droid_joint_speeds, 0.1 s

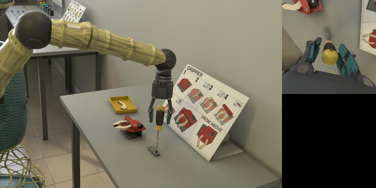R joints 144 26 26 86 -46 -75 124, 812 -315 161, -1 -16 -99, 99 -16 2, 55. Torso joints 405. Base. Camera 626 -1440 769, 8 91 -41, 100 -6 7

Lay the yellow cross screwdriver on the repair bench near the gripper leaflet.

[0.00, 0.21, 0.07, 0.02, 0.13, 0.12, -0.09, 0.51, 0.000, 0.000, 0.000, 0.00]
